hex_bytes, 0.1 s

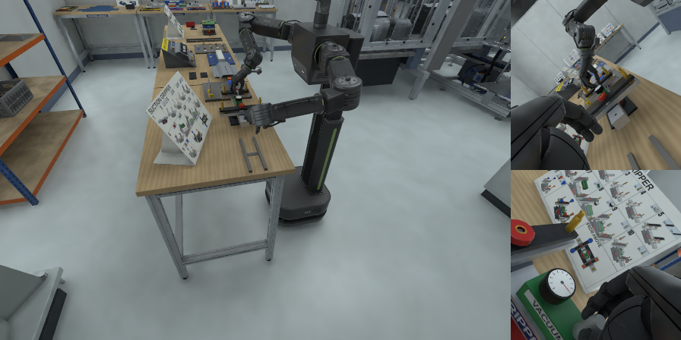R -87 578 1272, -6 100 1, -88 -4 -47, 9, tips 13 30 104, 21 49 105, 5 53 105, -9 36 47, -18 35 42. L 10 525 849, -8 94 33, 23 34 -91, 52, tips 13 -7 105, 20 -71 106, 6 -72 105, -9 -34 55, -18 -33 50. Base. Camera 1595, 1 67 74, 100 -2 0

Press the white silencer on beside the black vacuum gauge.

8008047F980C804800FFF8008008008008008008008008008008008008008008008008008008008008005A8800800800800800800800800800800800800800800800800800800
